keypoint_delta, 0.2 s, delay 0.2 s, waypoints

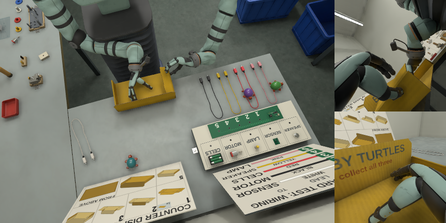R -163 838 379, 51 66 -56, -68 -9 -73, 81, tips 12 -12 103, 18 89 104, 3 91 105. L -37 797 477, -75 48 -44, 49 87 11, 30, tips 13 -16 104, 18 -57 104, 4 -59 104. Base. Camera 853, -5 94 33, 100 6 0

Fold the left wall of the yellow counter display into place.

R498512499496501500506506509t481505497i500500500m489485502 L499500499501505500496496499t501502501i500495501m500497501 B500500500
